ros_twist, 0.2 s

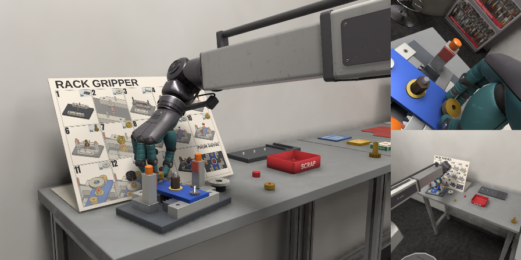R 752 32 66, 0 0 -100, -11 99 0, 19, tips 16 27 121, 24 60 122, 7 61 123, -8 31 76, -18 32 68. Camera 165 490 280, 71 -69 -16, -70 -72 -1

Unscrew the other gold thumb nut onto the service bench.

twist: {linear: {x: -0.002, y: 0.000, z: 0.003}, angular: {x: -0.03, y: 0.01, z: 1.12}}
gripper: {position: 0.003}
thumb: {thumb_x: 0.001, thumb_y: 0.010, thumb_z: -0.004}
index: {index_x: -0.001, index_y: -0.006, index_z: -0.001}
middle: {middle_x: -0.002, middle_y: -0.008, middle_z: -0.005}
ring: {ring_x: 0.001, ring_y: -0.003, ring_z: -0.010}
little: {little_x: 0.004, little_y: -0.003, little_z: -0.012}
